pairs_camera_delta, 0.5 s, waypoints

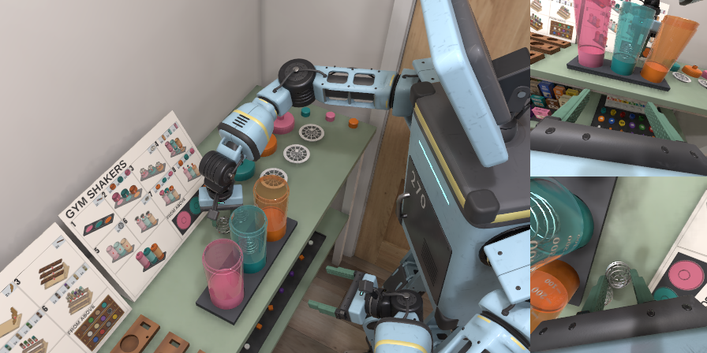R -114 121 1308, 0 68 74, -100 7 -6, 40. L 141 272 1169, -83 -13 54, 48 -65 59, 96. Base. Camera 1106, 0 -68 -74

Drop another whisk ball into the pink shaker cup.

R: position x=-8 y=-78 z=-109 rotation rx=+0.0 ry=+0.1 rz=+0.0 grip=-1 | L: position x=+0 y=+0 z=+0
